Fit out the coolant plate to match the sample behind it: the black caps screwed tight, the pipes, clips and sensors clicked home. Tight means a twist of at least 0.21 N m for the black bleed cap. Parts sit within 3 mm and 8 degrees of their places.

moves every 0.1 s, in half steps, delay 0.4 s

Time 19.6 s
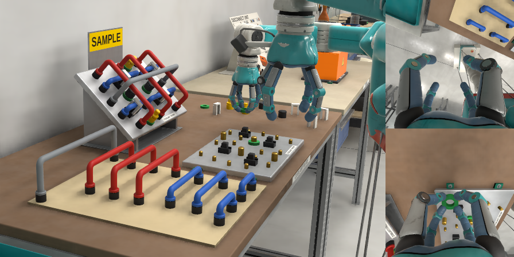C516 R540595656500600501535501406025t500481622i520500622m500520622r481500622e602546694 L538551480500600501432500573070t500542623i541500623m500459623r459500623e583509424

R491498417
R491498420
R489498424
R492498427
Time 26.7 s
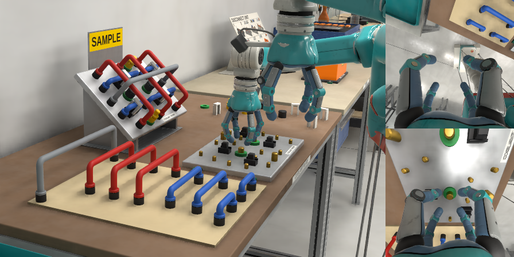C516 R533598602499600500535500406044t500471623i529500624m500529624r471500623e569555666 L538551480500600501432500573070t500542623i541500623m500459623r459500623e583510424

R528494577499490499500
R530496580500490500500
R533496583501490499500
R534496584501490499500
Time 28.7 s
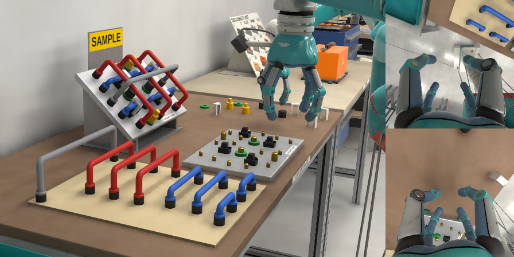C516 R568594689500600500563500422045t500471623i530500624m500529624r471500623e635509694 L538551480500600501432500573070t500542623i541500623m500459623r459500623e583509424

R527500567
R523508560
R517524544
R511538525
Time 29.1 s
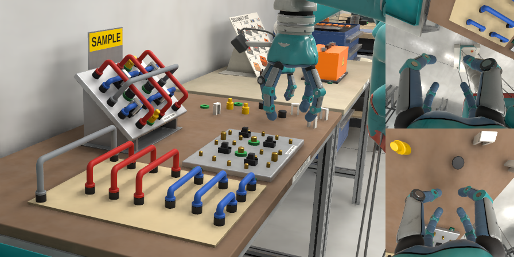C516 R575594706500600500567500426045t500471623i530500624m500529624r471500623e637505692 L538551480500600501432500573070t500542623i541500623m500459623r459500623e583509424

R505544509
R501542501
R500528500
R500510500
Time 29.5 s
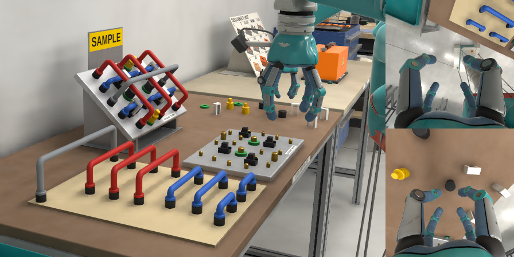C516 R579597716499600500568500427045t500471623i530500624m500529624r471500623e637506692 L538551480500600501432500573070t500542623i541500623m500459623r459500623e583509424

hold
hold
R501500499500512500500
R500500500500526500500
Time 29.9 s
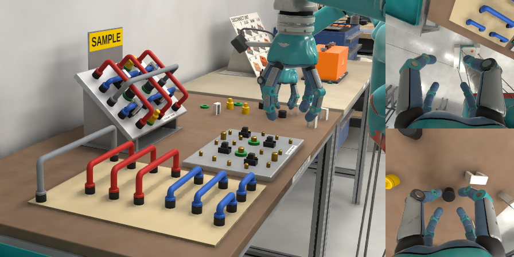C516 R580606717500600500568500427045t500471623i530500624m500529624r471500623e635511695 L538551480500600501432500573070t500542623i541500623m500459623r459500623e583509424

R500500500500532500500
R501502501500534500500i499500499
R500504500500534500500
R500504500499532499500i499500500
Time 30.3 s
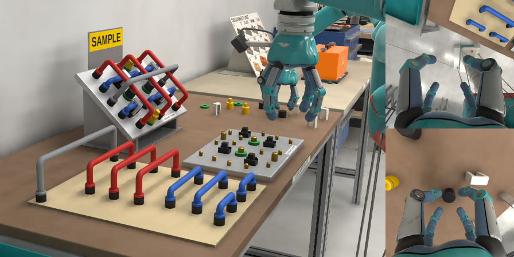C516 R580606717500600500564500423045t500471623i530500624m500529624r471500623e635511695 L538551480500600501432500573070t500542623i541500623m500459623r459500623e583509424

R500504500499532499500
R500504500500532500500m500498499r501500500
R500504500501532501500m500499500
R500506500500532500500
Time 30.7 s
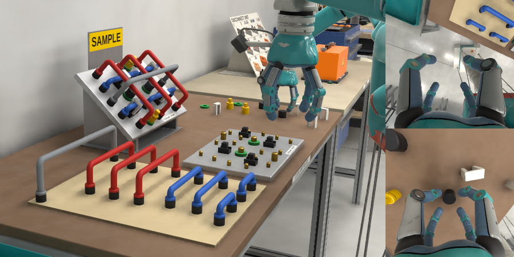C516 R579607717500600500543500410045t500471623i529500623m500529624r471500623e635512695 L538551480500600501432500573070t500542623i541500623m500459623r459500623e583509424

R500506500500534500500
R500504500500532500500i499500500m500499500
R501502499500524500500t500501500
R500502500500516500500
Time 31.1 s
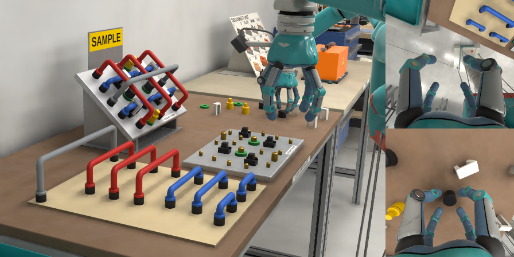C516 R579609717500600500520500402044t500471623i529500623m500528623r472500623e634514696 L538551480500600501432500573070t500542623i541500623m500459623r459500623e583509424

R500502500500508500500
hold
R501500499
hold
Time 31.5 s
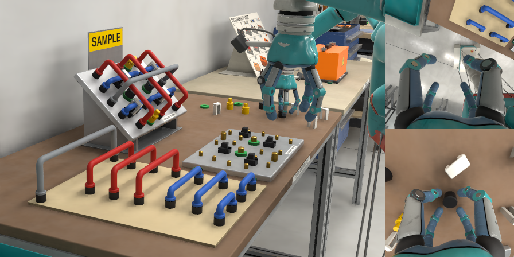C516 R579611717500600500500500400043t500472623i528500623m500528623r472500623e634515696 L538551480500600501432500573070t500542623i541500623m500459623r459500623e583509424

hold
hold
R504496502
R505494503t500504500i496500500m500495500r504500500
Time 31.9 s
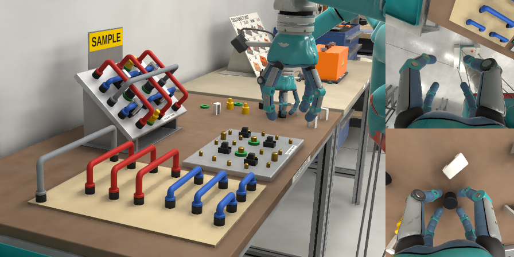C516 R579611717500600500497500400042t500472623i528500623m500528623r472500623e634515696 L538551480500600501432500573070t500542623i541500623m500459623r459500623e583509424

Ri495500500m500494500
Rt500504500i495500500r504500500
Rt500504500i495500500m500494500r505500500
Rt500504500i495500500m500494500
Rt500504500i495500500m500494500r505500500
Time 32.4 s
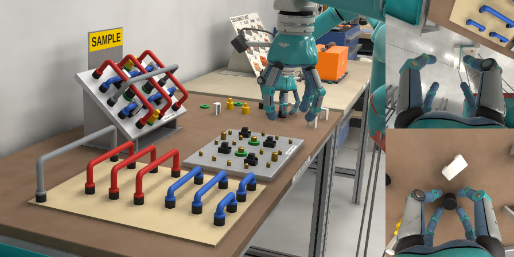C516 R579611718500600500497500400039t500474623i526500623m500526623r473500623e634515696 L538551480500600501432500573070t500542623i541500623m500459623r459500623e583509424

Rt500504500i494500500m500494500r505500500
Rt500499500i494500500m500499499r502500500
Rt500504499i494500498m500492497r506500498
Rt500513494i483500490m500480489r518500491
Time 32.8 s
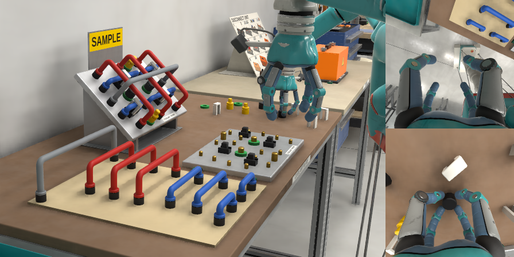C516 R579611718500600500497500400029t500478623i521500623m500520624r478500623e634515696 L538551480500600501432500573070t500542623i541500623m500459623r459500623e583509424

Rt500521489i473500482m500471482r528500483
Rt500523486i471500479m500469478r531500479
Rt500517491i480500488m500478487r524500486
R503494500t500516492i482500490m500480489r523500488
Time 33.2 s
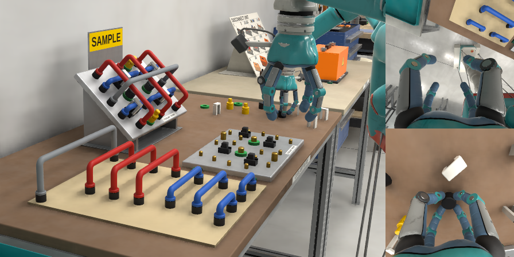C516 R580611718500600500497500400024t500480623i517500623m500517623r480500623e634514696 L538551480500600501432500573070t500542623i541500623m500459623r459500623e583509424

R503484500r523500487
R500470500m499480489
R500462500
R501460499
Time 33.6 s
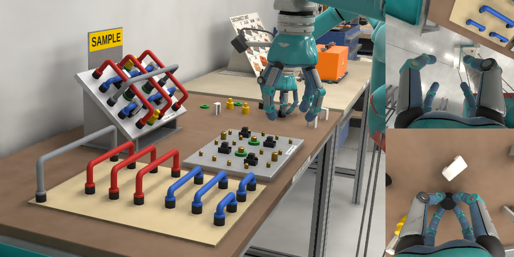C516 R579611718500600500497500400022t500480623i515500622m500516622r480500623e634515696 L538551480500600501432500573070t500542623i541500623m500459623r459500623e583509424

R500456500500498500500
R497454497500492500500
R496454490500478500500i482499490m499480489r523499487
R497456479500468500500i482499490m499480489r523499487
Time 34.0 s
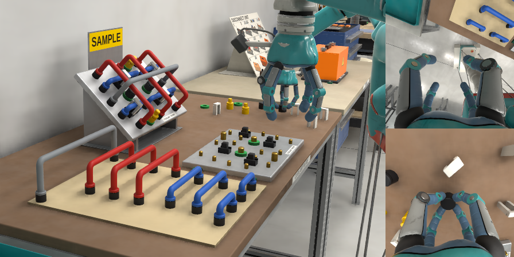C516 R580606718500600500497500400022t500480623i516500622m500516623r480500623e635512695 L538551480500600501432500573070t500542623i541500623m500459623r459500623e583509424

R489466467500462500500i482499490m498480489r524499487
R484480455500460500500i482499490m498480489r524499487
R480492451500460500500t500517491i482499490m498480489r524499487
R479494446500462500500i482498490m498480489r524498487
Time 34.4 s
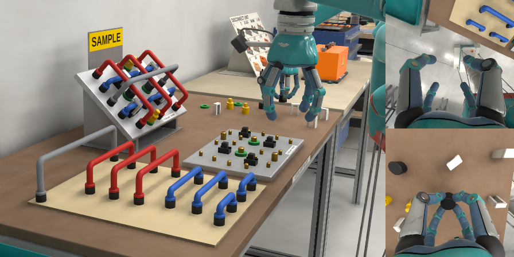C516 R579597716500600500508500400022t500480623i516500622m500516623r480500623e637507693 L538551480500600501432500573070t500542623i541500623m500459623r459500623e583509424

R478496442499462499500i482498490m498480489r524498487
R478496439499462501500i482498490m498480489r524498487
R478498436499462501500i482498490m498480489r524498487
R478500436500462500500i482498490m497480489r524498486
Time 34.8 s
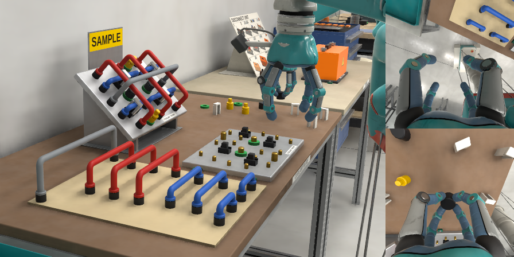C516 R575593705500600500540500408022t500480623i516500622m500516623r480500623e637505692 L538551480500600501432500573070t500542623i541500623m500459623r459500623e583509424

R478500436500460500500i482498490m497480489r524498486
R480498438500460500500i482498490m497480489r524498486
R480496435500462500500i482498490m497480489r524498486
R479496433500462500500i482498490m497480489r524498486
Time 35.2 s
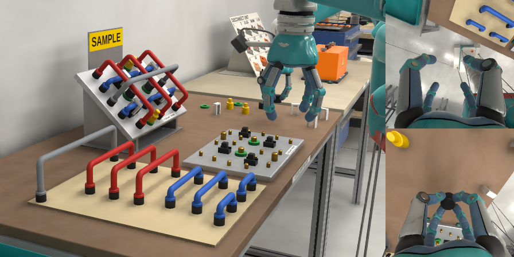C516 R569593692500600500564500423022t500480623i516500622m500516623r480500623e635509694 L538551480500600501432500573070t500542623i541500623m500459623r459500623e583509424

R479498433499462501500i482497491m497480490r524498487
R477498435499462501500i482497491m497480490r524497487
R477496435500462500500i483497491m497480489r524497486
R477496435500460500500i482497490m497480489r524497486
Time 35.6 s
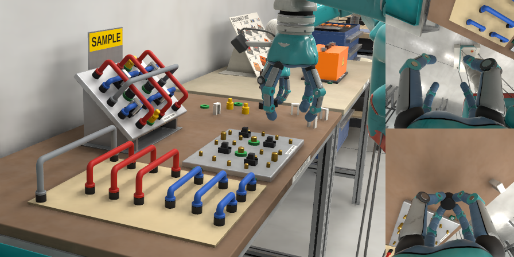C516 R565593680500600500582500442022t500480623i516500622m500516623r480500623e632514696 L538551480500600501432500573070t500542623i541500623m500459623r459500623e583509424

R476496436500460500500i482497490m497480489r524497486
R476496436500462500500i482497490m497480489r524497486e441546493
R477496440500462500500t499518490i482497490m496479488r525497485
R478496442500462500500t499518490i481497490m496479488r526497485
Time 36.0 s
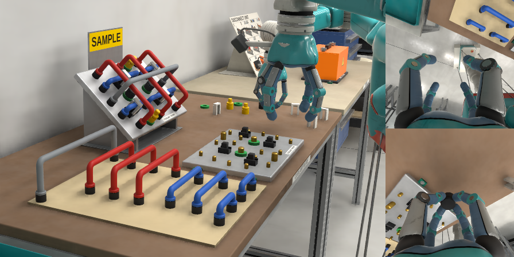C516 R559593664500600500596500471022t500480623i516500622m500516623r480500623e622528699 L538551480500600501432500573070t500542623i541500623m500459623r459500623e583509424

R481498442500462500500t499519489i481497489m496478487r526497484
R481496445500462500500t499519489i480497489m496478487r527497484
R482496446500460500500t499520489i480497488m496478487r527497483
R482496449499460501500t499520489i479497488m496477487r528497483
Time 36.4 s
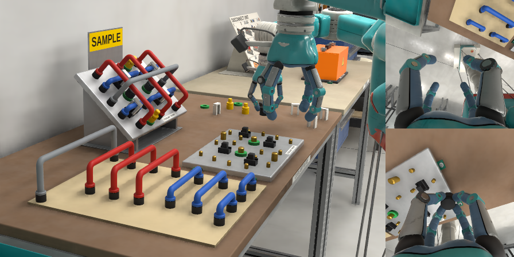C516 R554593652500600500600500496022t500480623i516500622m500516623r480500623e612535698 L538551480500600501432500573070t500542623i541500623m500459623r459500623e583509424

R483496451499462501500t499521488i479497488m496477486r529497482
R485498452500462500500t499521488i478497488m496476486r529497482
R484500455500462500500i478497487m496476486r530497481
R484502461500462500500t499522487i478497487m496475485r530497480
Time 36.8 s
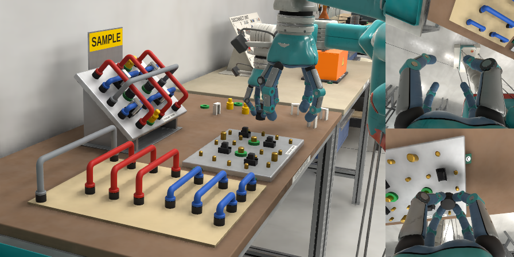C516 R549593639500600500596500529022t500480623i516500622m500516623r480500623e598544692 L538551480500600501432500573070t500542623i541500623m500459623r459500623e583509424

R488510468500468500500t499522487i477497486m496475484r531497479
R491520478500476500500t499522487i477497486m496475484r531497479
R498524489499486501500t499522487i476497486m496474484r532497479
R502522496i476497485m496474484r532497479
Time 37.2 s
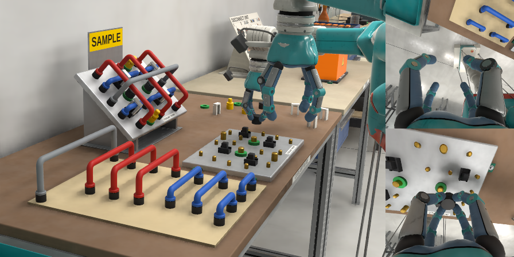C516 R545594630500600500584500555022t500480623i516500622m500516623r480500623e589548687 L538551480500600501432500573070t500542623i541500623m500459623r459500623e583509424

R504512499t499523486i476497484m496474483r532497478
R503504500t499523486i476496485m496474483r531497479
Rt499523486i476496485m496474483r531497479
Rt499523486i476496485m496474484r531497479
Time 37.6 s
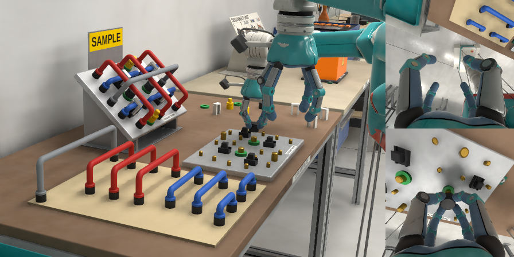C516 R544599627500600500576500564022t500480623i516500622m500516623r480500623e587551685 L538551480500600501432500573070t500542623i541500623m500459623r459500623e583509424

Rt499523486i476496486m496474484r531497479
Rt499523486i477496486m496474484r531497479
Rt499523486i477496486m496474484r531497479
R503498500t499523486i477496486m495474484r531496479
R503500500t499523486i477496486m495474484r531496479
R501502501t499523486i477496486m495475484r531496479
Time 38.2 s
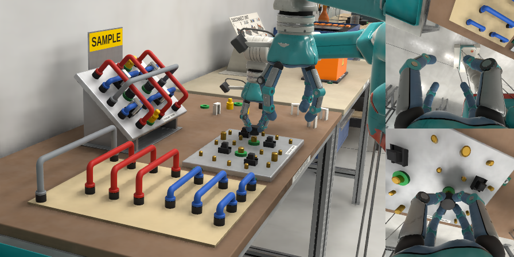C516 R544600627500600500577500564022t500480623i515500622m500516623r480500623e587552685 L538551480500600501432500573070t500542623i541500623m500459623r459500623e583509424

R501502501t499523486i477496486m495475484r531496479
R501502501t499523486i477496486m495475484r531496479
R501502499t499523486i477496486m495475484r531496478
R501504499t499523486i477496486m495475484r531496478
R500504500t499523486i477496486m495475485r531496479
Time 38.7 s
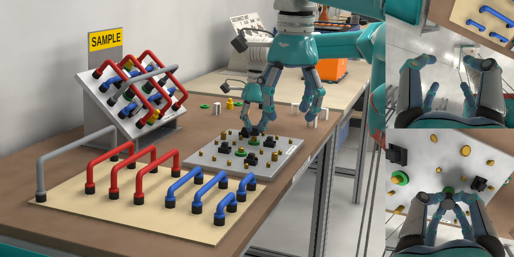C516 R544601627500600500577500564022t500480623i515500622m500516623r480500623e588552685 L538551480500600501432500573070t500542623i541500623m500459623r459500623e583509424

R501502501t499523486i477496486m495475485r531496479
R503504500t499523486i477496486m495475485r531496479
R500498500t499523486i477496487m495475485r531496479
R500494500t499523486i478495487m495475485r531496479
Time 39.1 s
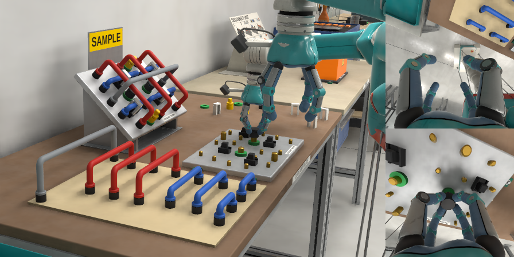C516 R544602627500600500577500564022t500480623i516500622m500516623r480500622e588553685 L538551480500600501432500573070t500542623i541500623m500459623r459500623e583509424

Rt499523486i478495487m495475485r531496479
Rt499523486i477495486m495475485r531496479
Rt499523486i478495487m495475485r531496479
Rt499523486i478495487m495475485r531496479
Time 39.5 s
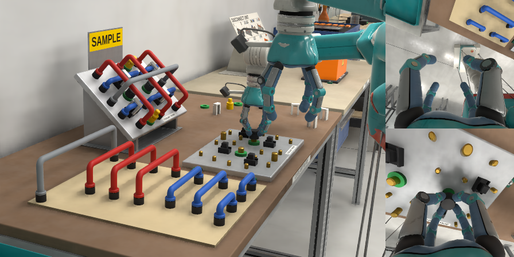C516 R544603627500600500577500564022t500480623i516500622m500516623r480500622e588553685 L538551480500600501432500573070t500542623i541500623m500459623r459500623e583509424

R501496501500504500500t499523486i478495487m494476485r531496479
R501498501501518499500t499523486i478495487m494476485r531496479
R501500501501532499500t499523486i478495487m494476485r531496479
R503502500501540501500t499523486i478495487m494476486r531496479
R503502500501542501500t499523486i478495487m494476486r531496479
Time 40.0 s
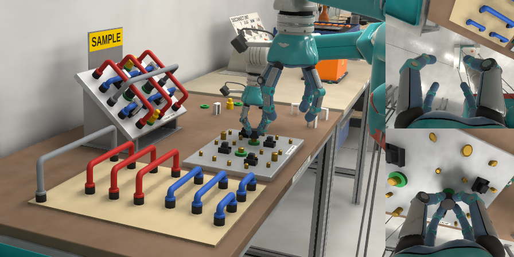C516 R544603627500600500577500563022t500480623i516500622m500516623r480500622e588553685 L538551480500600501432500573070t500542623i541500623m500459623r459500623e583509424

R503502500500540500500t499523486i478495487m494476486r531496479
R501502501500540500500t499523486i478495487m494476486r531495479
R501500501500540500500t499523486i478495487m494476486r531495479
R501502501500540500500t499523486i478495487m494476486r531495479
